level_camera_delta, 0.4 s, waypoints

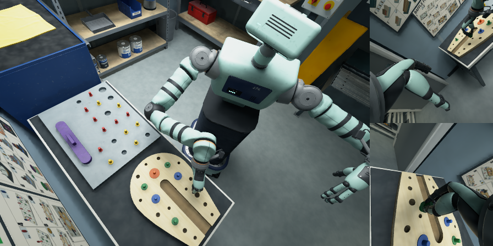R 136 689 148, 0 100 1, -12 1 -99, 3, tips 12 31 105, 18 49 106, 3 46 105. L 512 472 113, 0 100 0, 71 0 70, 81, tips 13 10 103, 18 -89 104, 3 -90 105. Base. Camera 794, 11 84 54, 99 -13 0

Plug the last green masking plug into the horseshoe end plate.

R519533479499496500497t502510497i499493498m500498499 L500500500 B500500500
